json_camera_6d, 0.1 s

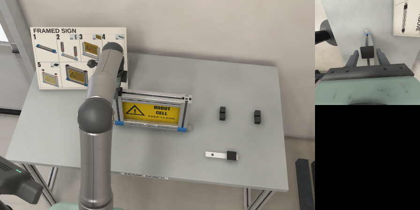R -162 -59 1484, -3 54 84, 10 -84 54, 55. Camera 1475, 2 -54 -84
{"arm": {"position": [-0.162, -0.059, 1.484], "rotation": [-0.994, -0.101, 0.032, 0.102, -0.837, 0.538], "gripper": 0.055}}

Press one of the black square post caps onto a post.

{"arm": {"position": [-0.162, -0.060, 1.483], "rotation": [-0.994, -0.101, 0.031, 0.102, -0.836, 0.539], "gripper": 0.055}}
